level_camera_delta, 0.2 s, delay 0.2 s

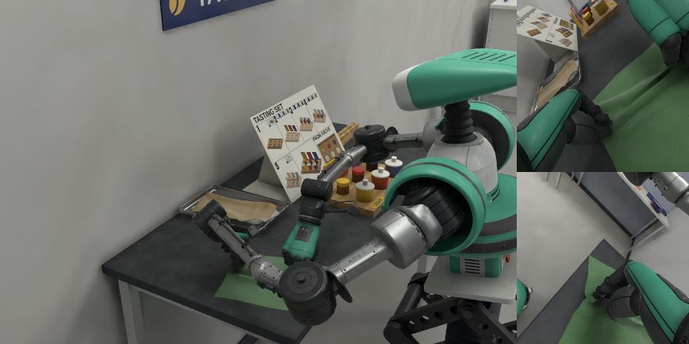R 94 830 1156, -1 100 1, -43 1 -90, 0, tips 13 42 124, 24 48 125, 2 49 125, -10 42 57, -22 41 51. L -74 829 1222, -2 100 1, -44 0 -90, 0, tips 15 -39 125, 23 -49 125, 8 -50 126, -9 -40 57, -21 -40 52. Base. Camera 1676, -1 42 91, 100 3 0

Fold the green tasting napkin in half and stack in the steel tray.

R500473498500501500500t505523490i497490495m503490494r500501499l500500500 L499472504501501501500t502474489i497512495m496512493r499498499l500500499 B500500500
